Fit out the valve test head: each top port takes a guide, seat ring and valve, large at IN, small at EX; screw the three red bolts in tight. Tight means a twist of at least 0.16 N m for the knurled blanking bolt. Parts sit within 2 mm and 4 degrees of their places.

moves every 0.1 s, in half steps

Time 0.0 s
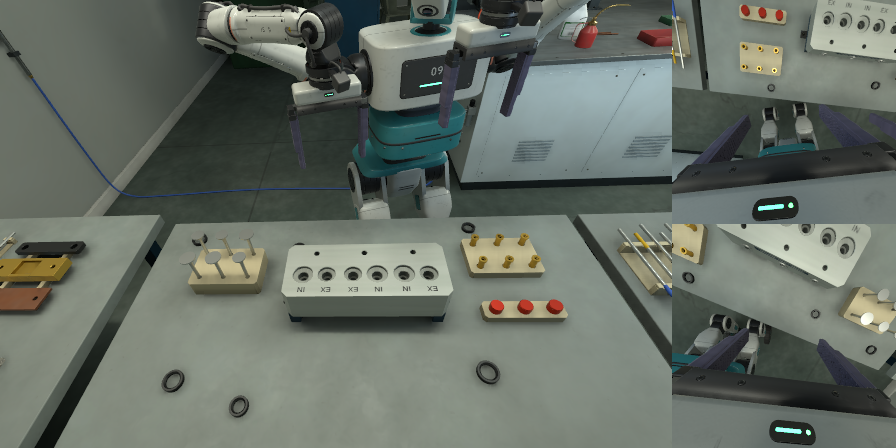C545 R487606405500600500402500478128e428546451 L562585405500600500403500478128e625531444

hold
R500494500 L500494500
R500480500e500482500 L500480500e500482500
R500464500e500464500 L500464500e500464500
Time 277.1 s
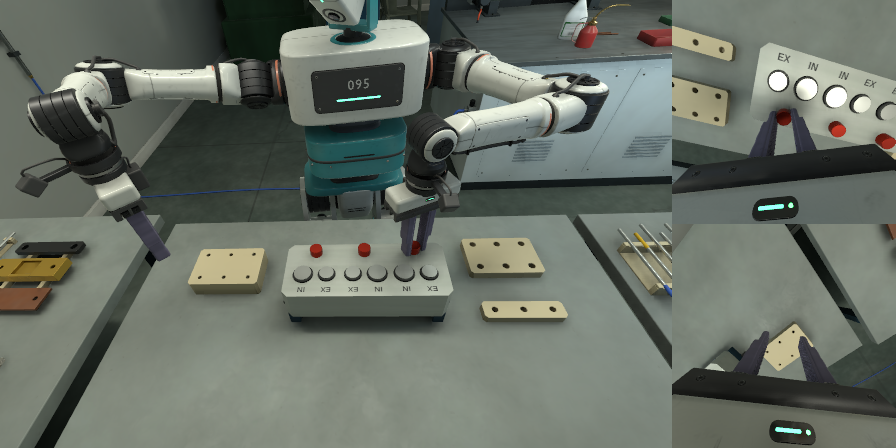C545 R402613352500600500436500577055e371560419 L528636361500600501404500474025e598573389

L503500500499610501500
L501500499500610500500
L501500499500610500500
L501498499500610500500e500498500
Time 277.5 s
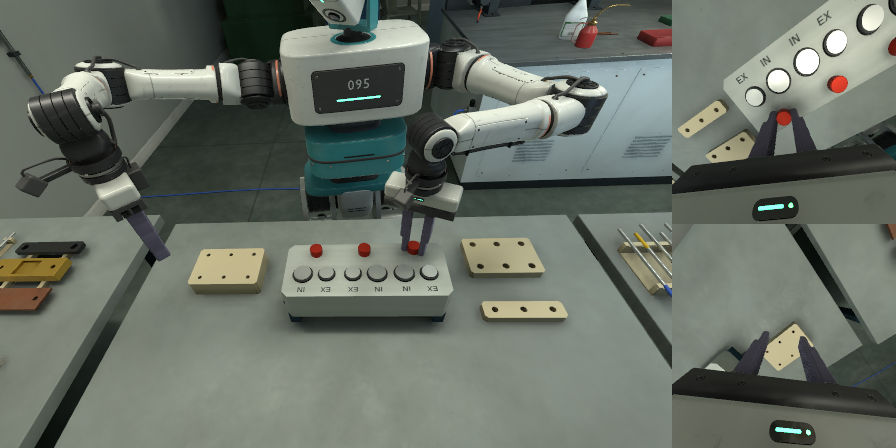C545 R402613352500600500436500577055e371560419 L529636361500600500416500554025e598574389

L501498499500606500500
L501498499500572500500
L500498500500530500500
hold
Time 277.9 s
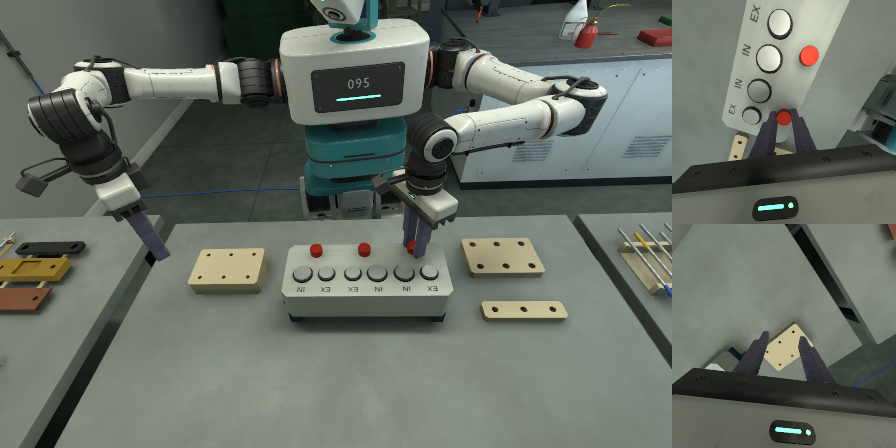C545 R402613352500600500436500577055e371559419 L529636361500600500455500589025e598574389

hold
L500498500500500500510
hold
hold
hold
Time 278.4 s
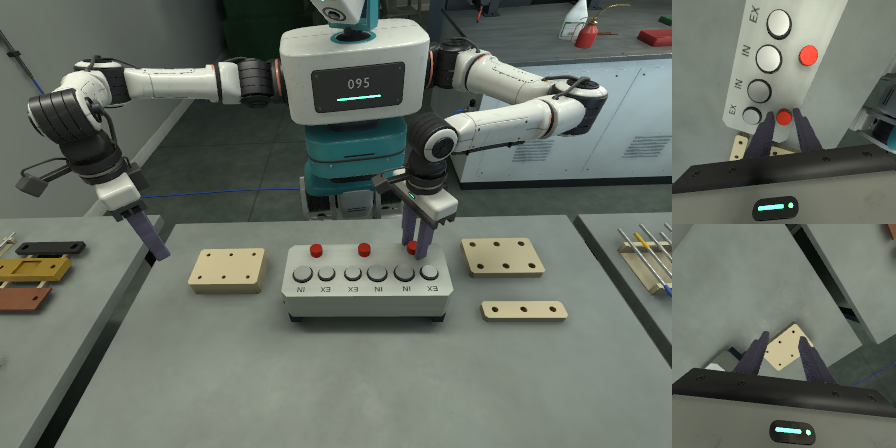C545 R402613352500600500436500577055e371559419 L529635361500600500455500589035e598574389

L500500500500496500500
L500502500500462500500
L500502500500418500500
L501500501500396500500
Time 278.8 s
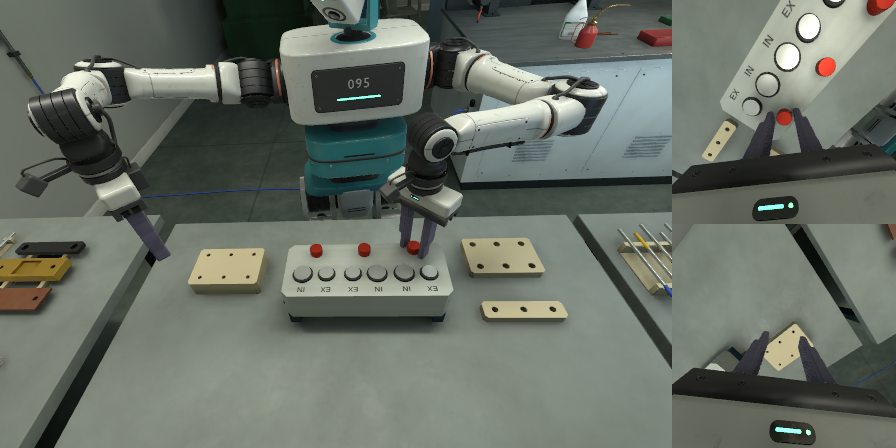C545 R402613352500600500436500577055e371559419 L529636361500600500423500564035e598574389

L500500500500392500500e501488501
L500500500500390500500
L500500500500390500500
L500498500500390500500
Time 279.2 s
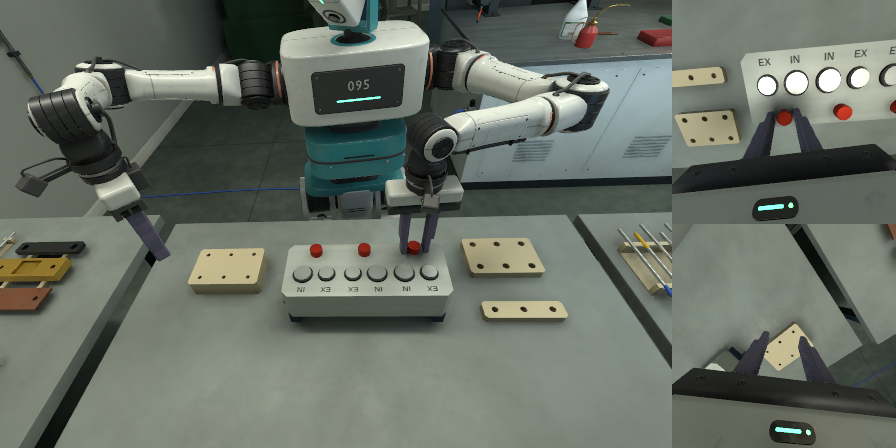C545 R402613352500600500436500577055e371560419 L529636361500600500401500487035e598572389

L500500500500390500500
L500500500500390500500
L500500500500390500500
L500500500500390500500
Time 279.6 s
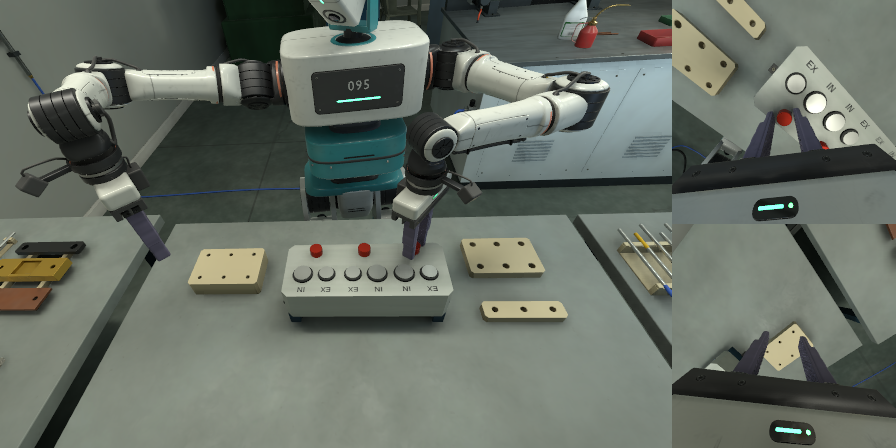C545 R402613352500600500436500577055e371560419 L529635361501600500443500418035e598572389

L500500500499390501500
L500500500499390501500
L500500500500390500500e501488501
L500500500500390500500
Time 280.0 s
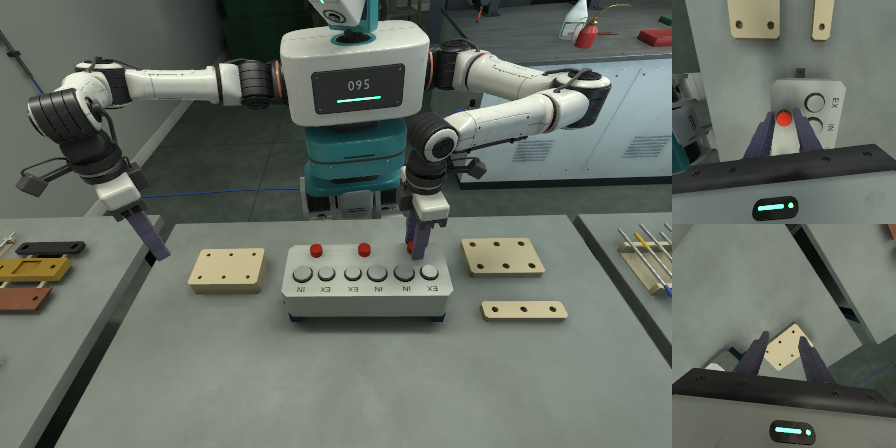C545 R402613352500600500436500577055e371560419 L529635361500600500523500403035e598571389

L500500500500392500500
L500500500500392500500
L500500500500390500500
L500500500500390500500
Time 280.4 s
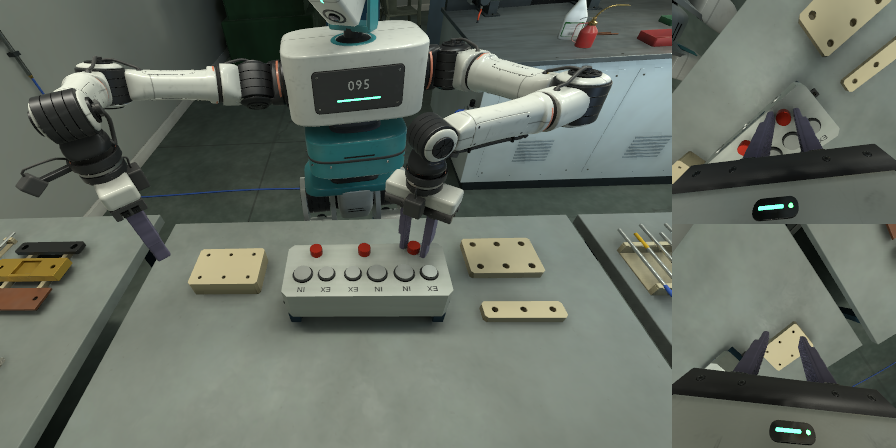C545 R402613352500600500436500577055e371560419 L529635361500600500587500451035e598570389

L500500500500390500500
L500500500500390500500
L500500500500390500500
L500500500500390500500
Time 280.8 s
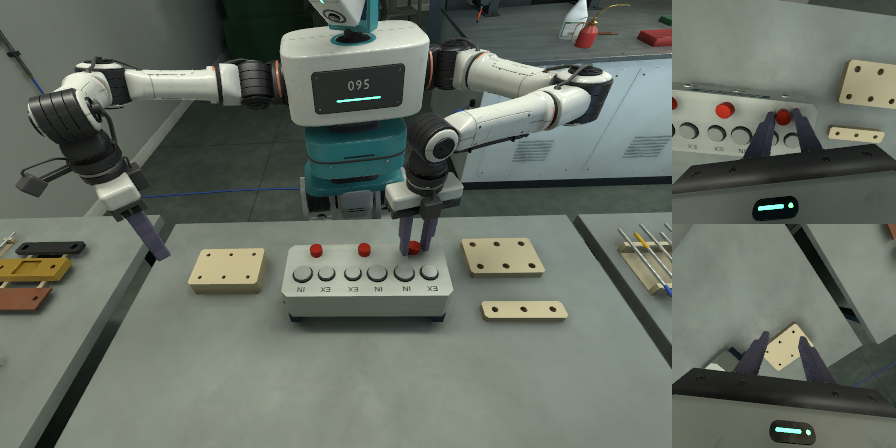C545 R402613352500600500436500577055e371560419 L529636361500600500595500532035e598569390

L500500500500390500500e503484503
L500500500499390499500
L500500500499390499500
L499500501500390500500
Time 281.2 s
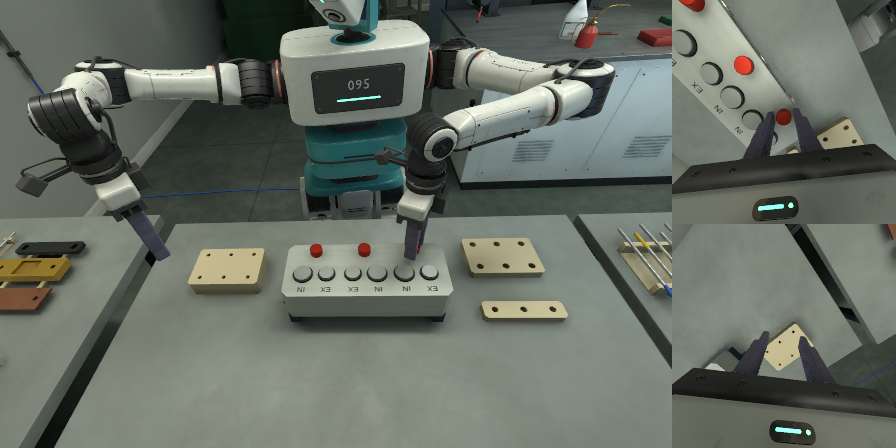C545 R402613352500600500436500577055e371560419 L529636361500600500540500592035e598566390

L500500500500394500500
L500500500500428500500
L500500500500472500500
hold
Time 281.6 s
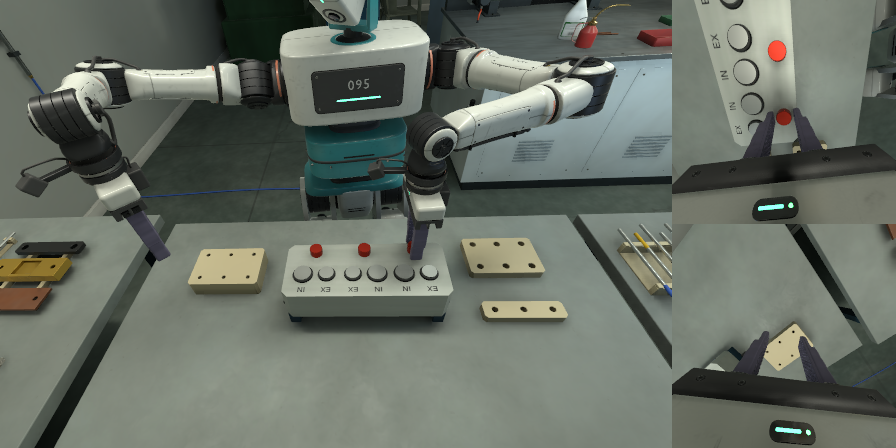C545 R402613352500600500436500577055e371560419 L529636361500600500499500600035e598566390

hold
L500500500500500500465
hold
hold
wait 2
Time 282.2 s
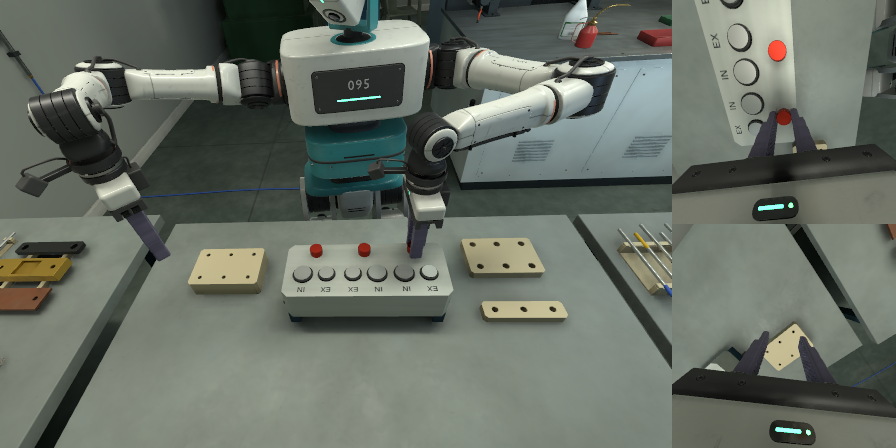C545 R402613352500600500436500577055e371560419 L529636361500600500498500600025e598566390

hold
L500500500500518500500
L500500500500560500500
L500500500500594500500
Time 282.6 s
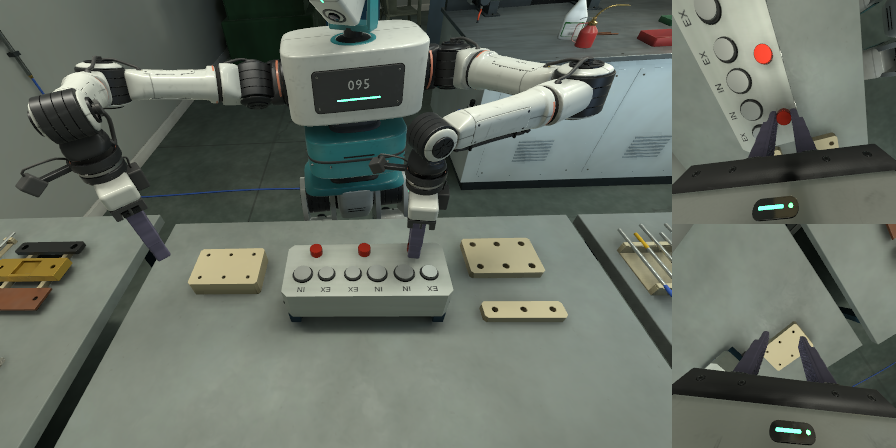C545 R402613352500600500436500577055e371560419 L529636361500600500528500596025e598566390

L500500500500608500500
L501500501500610500500
L501500501500610500500
L501500501501610499500
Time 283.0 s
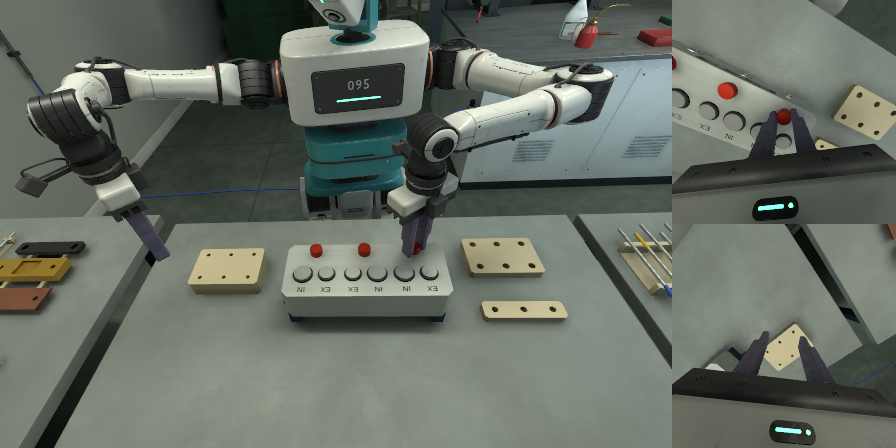C545 R402613351500600500436500577055e371560419 L529636361500600500590500544025e598568390

L501500501501610499500
L501500501500610500500
L501500501500610500500e500502500
L503500503501610499500
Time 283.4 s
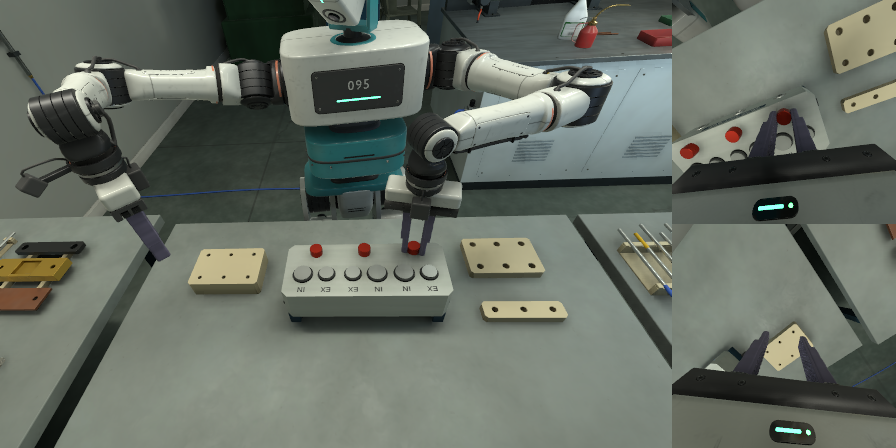C545 R402613352500600500436500577055e371560419 L528636361500600500593500463025e598570390

L503500503500610500500
L503500503500610500500
L504500502501610499500
L504500502501610499500
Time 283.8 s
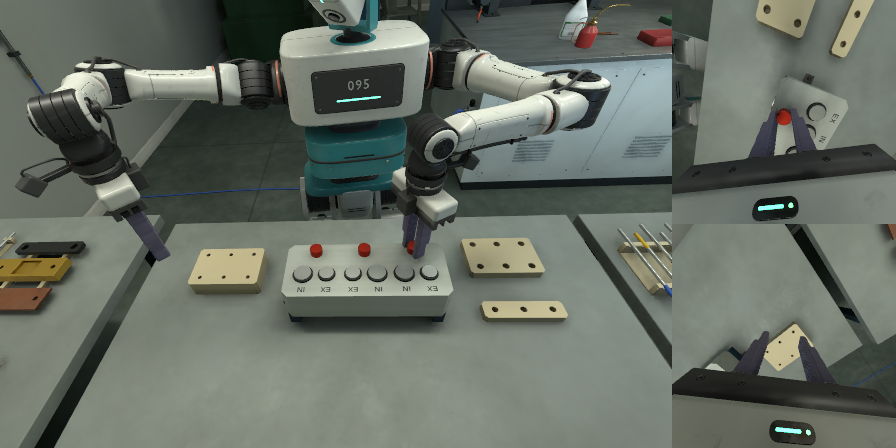C545 R402613352500600500436500577055e371560419 L528636361499600500535500406025e598571389

L504500502499610499500e500500500
L504500502499610499500
L504500502499610499500
L503500500499610499500
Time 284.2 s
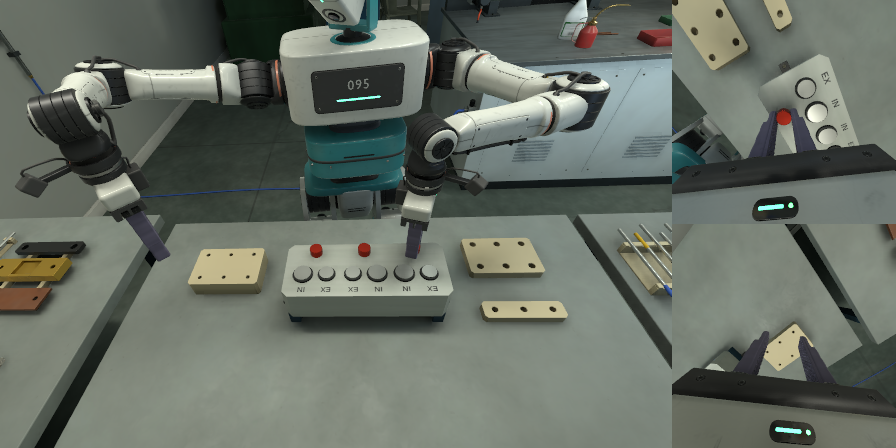C545 R402613351500600500436500577055e371560419 L528636361500600500454500411025e598572389

L503500500499610499500
L504500499499608499500
L504500499500608500500
L504500499500610500500
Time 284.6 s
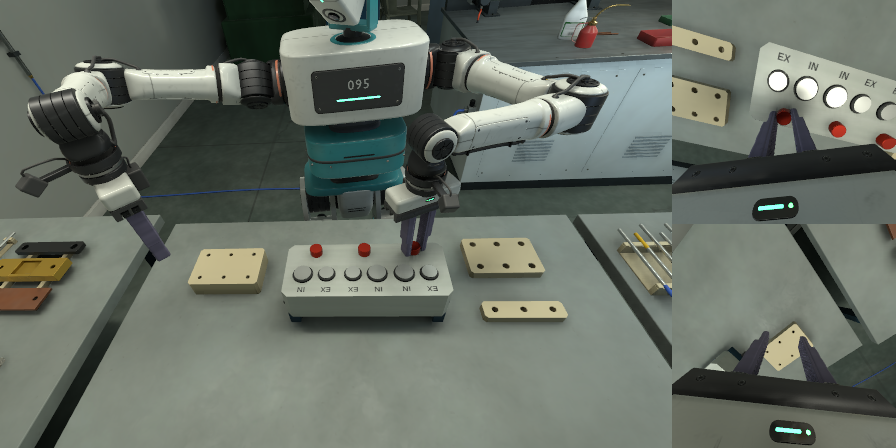C545 R402613352500600500436500577055e371560419 L528636361500600501404500474025e598573389

L501500499499610499500e500498500
L501500499500610500500
L501498499500610500500
L501498499499610501500
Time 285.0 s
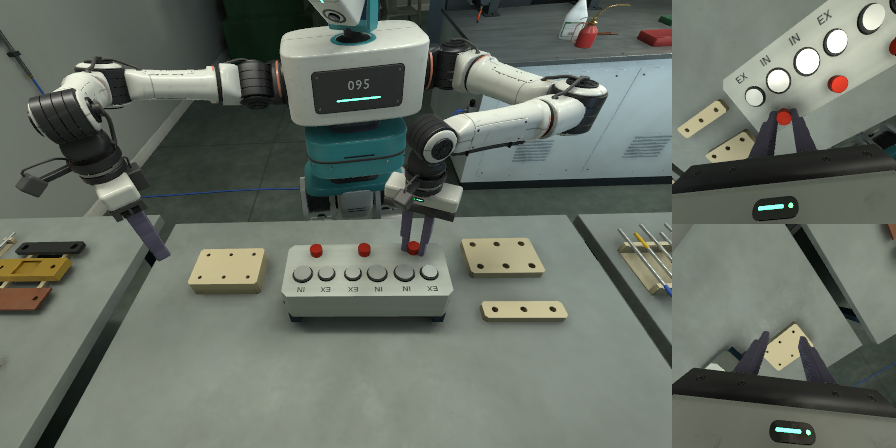C545 R402613352500600500436500577055e371560419 L529636361500600500416500554025e598574389

L501498499499610501500
L501498499500592500500
L500498500500550500500
hold
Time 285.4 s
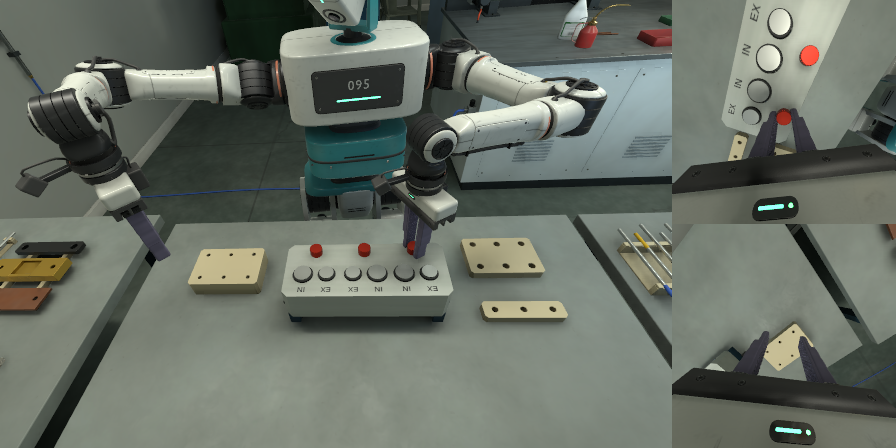C545 R402613352500600500436500577055e371560419 L529636361500600500455500589025e598575389

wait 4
L500496500
hold
hold
L500496500500500500510
hold
hold
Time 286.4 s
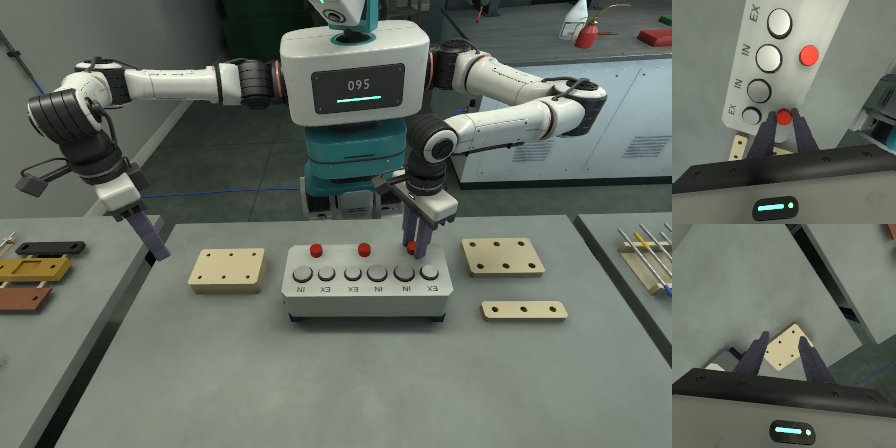C545 R402613352500600500436500577055e371560419 L529636361500600500455500589035e598575389

hold
L500502500500484500500
L500502500500440500500
L501502501500404500500e501490501
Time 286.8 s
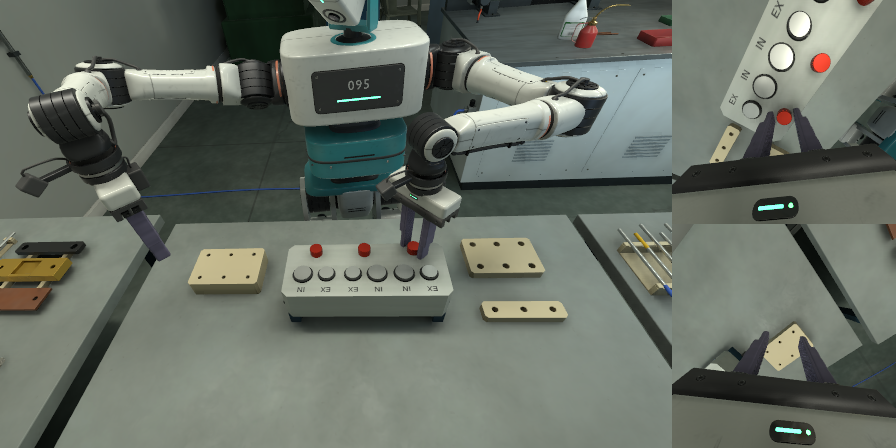C545 R402613352500600500436500577055e371560419 L529636361500600500430500572035e598574389

L501500501500392500500
L500500500500392500500
L499500501500390500500
L499500501500390500500
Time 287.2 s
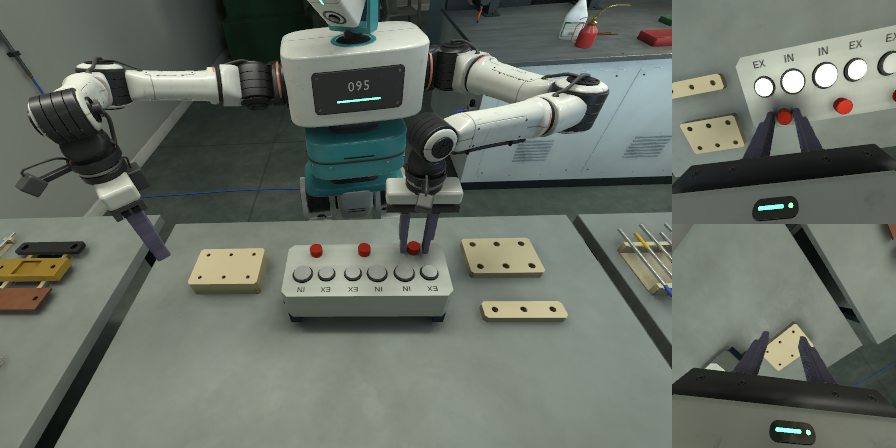C545 R402613352500600500436500577055e372560419 L529636361500600500400500497035e598573389

L500500500500390500500
L500500500500390500500
L500500500500390500500
L500500500499390501500
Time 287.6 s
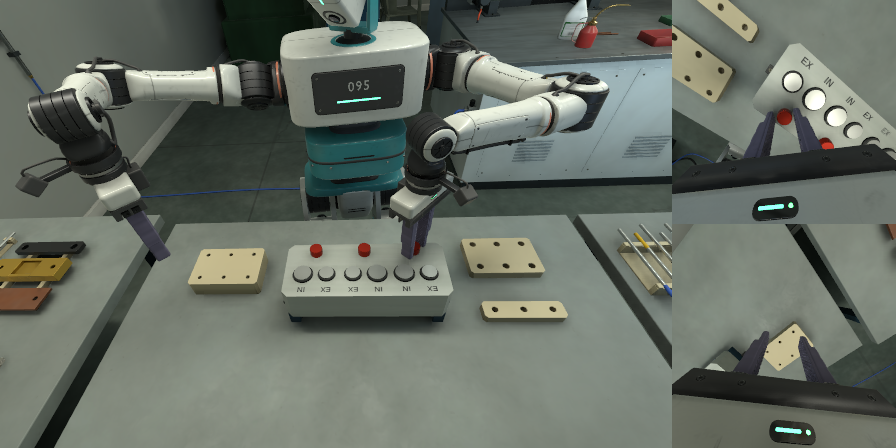C545 R402613352500600500436500577055e372560419 L529636361500600500435500424035e598572389

L500500500499390501500
L500500500500392500500e500492500
L500500500501392501500
L500500500500390500500
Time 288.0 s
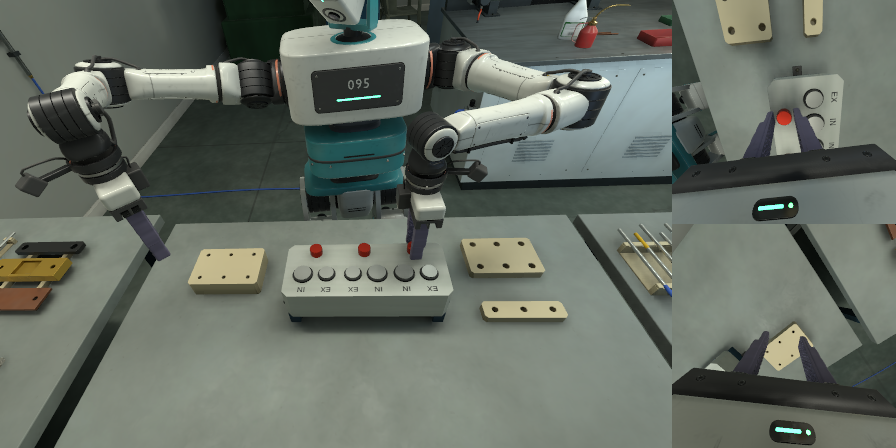C545 R402613352500600500436500577055e371560419 L529635361500600500512500401035e598571389

L500502500500390500500
L499500499500390500500e501490501
L500500500500390500500
L500498500500390500500
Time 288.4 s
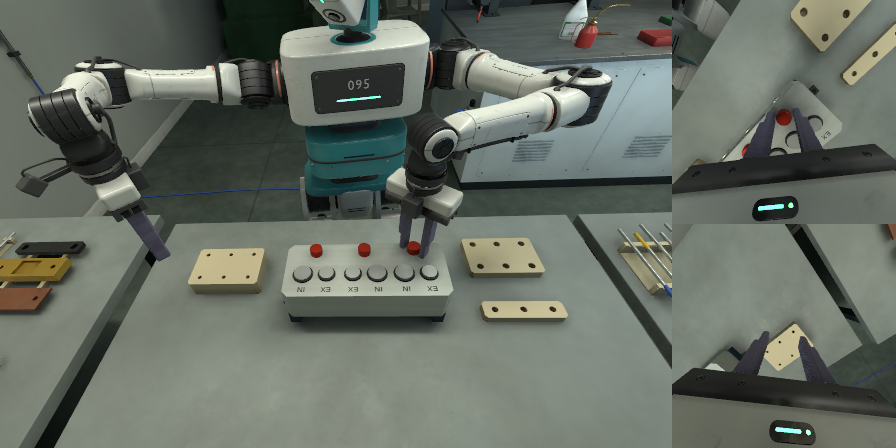C545 R402613352500600500436500577055e371560419 L529636361500600500582500442035e598570389

L500500500500390500500
L500500500500390500500
L500500500500390500500
L500500500500390500500
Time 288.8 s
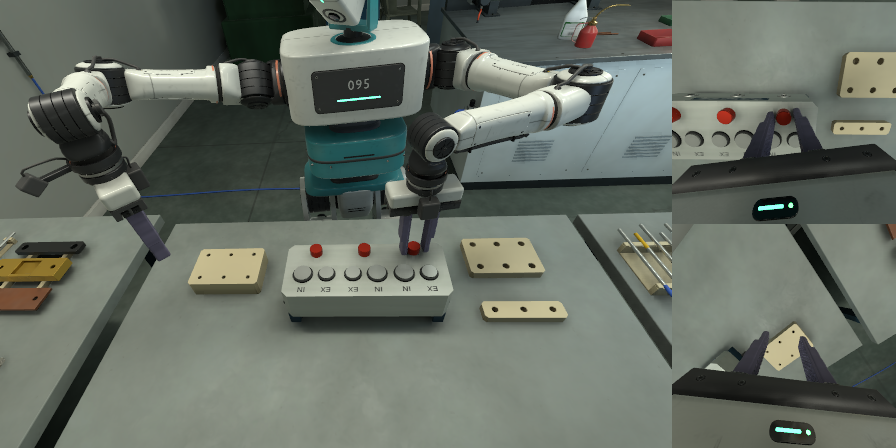C545 R402613352500600500436500577055e371560419 L529636361500600500598500522035e598569390

L500500500500390500500
L500500500500390500500e499486501
L500500500500392500500
L500498500500392500500
